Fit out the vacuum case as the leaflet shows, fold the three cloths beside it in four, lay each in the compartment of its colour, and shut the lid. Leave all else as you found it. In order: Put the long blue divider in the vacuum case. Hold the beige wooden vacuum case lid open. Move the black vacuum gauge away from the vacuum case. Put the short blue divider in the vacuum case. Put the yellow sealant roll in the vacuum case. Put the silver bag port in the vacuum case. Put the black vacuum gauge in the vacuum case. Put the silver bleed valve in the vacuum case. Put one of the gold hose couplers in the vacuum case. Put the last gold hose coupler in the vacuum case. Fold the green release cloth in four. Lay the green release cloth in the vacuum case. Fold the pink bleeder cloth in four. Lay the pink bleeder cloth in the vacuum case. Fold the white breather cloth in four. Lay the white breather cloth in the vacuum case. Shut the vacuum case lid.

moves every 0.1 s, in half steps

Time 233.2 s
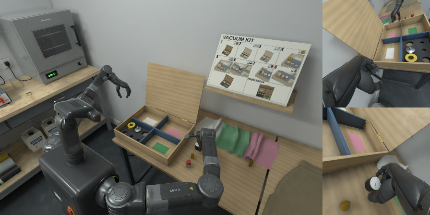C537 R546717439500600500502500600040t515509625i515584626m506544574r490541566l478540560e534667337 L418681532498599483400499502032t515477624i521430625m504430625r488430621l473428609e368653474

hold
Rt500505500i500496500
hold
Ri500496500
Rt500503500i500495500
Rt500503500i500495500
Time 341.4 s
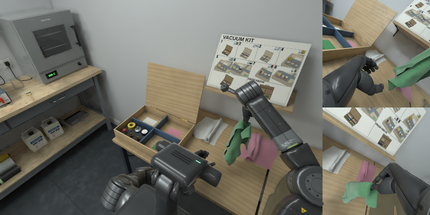C537 R586634399500600500576500566000t514539626i516552626m507545563r490543556l478542551e592617314 L549692392589535530532500405047t515484624i521422625m504423625r488422622l473419609e462721388

R498498500500498500500
hold
hold
hold
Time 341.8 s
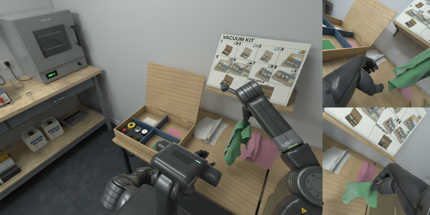C537 R586634399500600500575500566000t514539626i516552626m507545563r490543556l478542551e592617314 L550692392589535530532500405047t515484624i521422625m504423625r488422622l473419609e462721388

hold
hold
hold
hold
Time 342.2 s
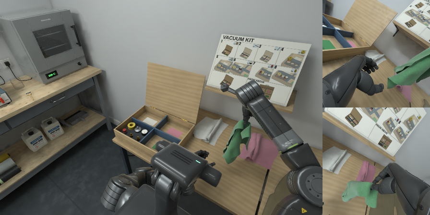C537 R585634399500600500575500566000t514539626i516552626m507545563r490543556l478542551e592617314 L549692392589535530532500405047t515484624i521422625m504423625r488422622l473419609e462721388

hold
hold
hold
hold
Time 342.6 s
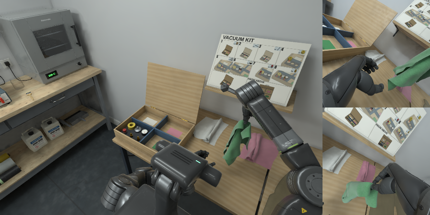C537 R586634399500600500575500566000t514539626i516552626m507545563r490543556l478542551e592617314 L549692392589535530532500405047t515484624i521422625m504423625r488422622l473419609e462721388

hold
hold
hold
hold
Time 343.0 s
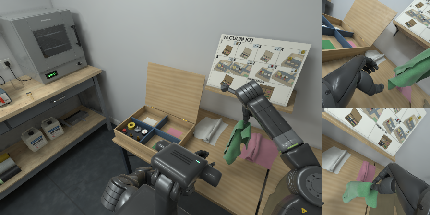C537 R586634399500600500575500566000t514539626i516552626m507545563r490543556l478542551e592617314 L549692392589535530532500405047t515484624i521422625m504423625r488422622l473419609e462721388

hold
hold
R498498498500502500500 L500494500i500501500
R498498498500510500500 L506476502502496496500t500495500i500505500m500505500r500505500l500504500
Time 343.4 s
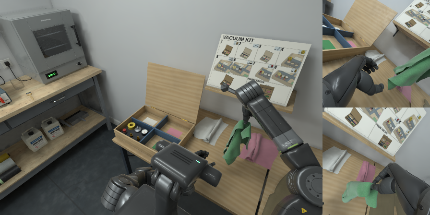C537 R585634399500600500575500566000t514539626i516552626m507545563r490543556l478542551e592617314 L550692392589535530532500405047t515484624i521422625m504423625r488422622l473419609e462721388

R498496498500518500500 L514456504504494492500e538498492
R500496498500520500500 L518446506504494490500i500505500m500505500r500505500l500504500e546502484
R500498496500522500500 L518446508504494488500t500496500i500504500m500504500r500504500l500504500
R500498498500522500500 L518444508504492488500t500501500i500501500m499500500r500503500l500504500
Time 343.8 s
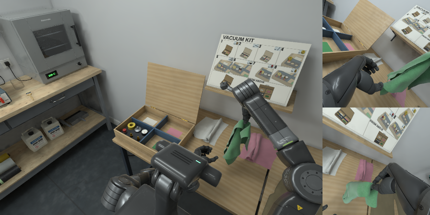C537 R586633399500600500584500555000t514539626i516552626m507545563r490543556l478542551e589616316 L553682394590528535536500407036t515479624i521428625m504428625r488427622l472424609e471721386

R498498498500522500500 L516444508504492490500t500494499i500503499m500501499
R498498498500522498500e480490510 L516444508506492488500t500499500i500501500m500501500r500501500
R498498498500522498500 L518446506506494488500t500495500i500502500
R496498498500522500500e476486510 L520444506506494488500t501489498i500506499m500503500e538470506
